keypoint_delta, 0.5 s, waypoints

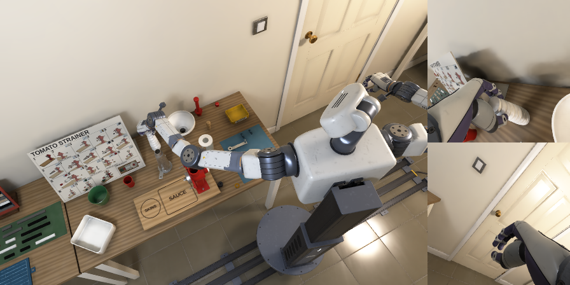R 679 1145 956, -14 93 35, -34 -38 86, 8, tips 15 35 125, 23 59 125, 6 59 125, -10 40 66, -22 39 60. L -455 1308 849, 0 100 0, 95 0 -32, 31, tips 16 -24 124, 24 -70 125, 6 -70 125, -10 -42 56, -22 -42 51. Base. Camera 2270, -6 86 51, 100 7 0

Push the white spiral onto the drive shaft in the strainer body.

R500500500502502495499498503t500500500i501500500m500500500r500500500l500500500 L485406473530489520556502494t503472491i498515496m500516494r500500500l500500500 B500500500
